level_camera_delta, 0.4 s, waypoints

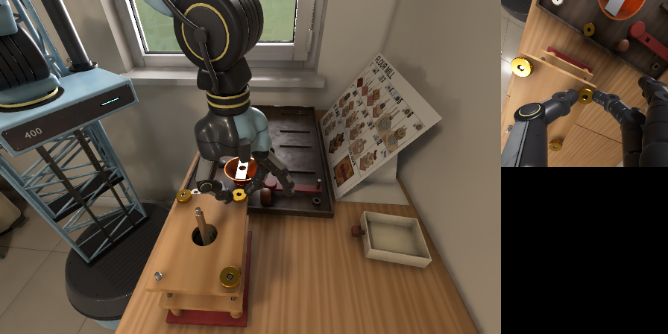R -34 337 315, 0 100 0, 94 0 35, 21, tips 0 -22 175, 30 95 176, 0 22 178, -30 94 177. Camera 1364, -2 66 75, 100 3 0

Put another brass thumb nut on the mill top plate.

R498501499500554500485t500506498i500500500m500485495r500501500
